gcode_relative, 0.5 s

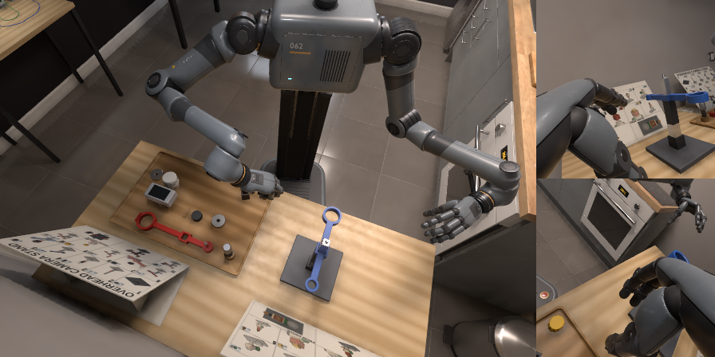R 425 -135 187, -7 0 -100, -6 100 0, 51, tips 17 13 124, 27 80 125, 6 80 125, -13 40 67. L 494 353 209, 15 -73 -67, -68 41 -61, 96, tips 17 13 122, 29 -106 123, 6 -107 125, -18 -107 121. Base. Camera 842 -93 976, -51 -3 -86, -8 100 1

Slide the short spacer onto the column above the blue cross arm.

T1 G91 G1 X-54.0 Y-58.0 Z-72.2 A0.3 B-3.5 C7.4 S50.8
